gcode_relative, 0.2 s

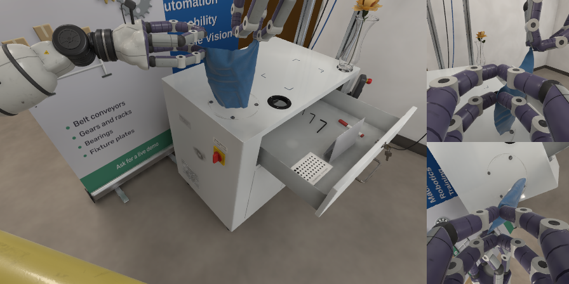R 777 115 1193, 34 34 -87, -81 -37 -46, 0, tips 30 -8 235, 29 14 236, -29 8 236, -29 -11 235. L 802 266 1124, 53 -84 -7, -85 -53 0, 0, tips 29 8 235, 29 -11 236, -29 -13 236, -29 11 236. Camera 148 23 1397, 67 20 -71, 29 -96 0

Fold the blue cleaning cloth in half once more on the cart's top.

T1 G91 G1 X1.2 Y2.4 Z-2.1 A3.6 B2.3 C-6.8 S0.0
T2 G91 G1 X12.0 Y5.5 Z7.2 A2.3 B1.4 C-2.3 S0.0
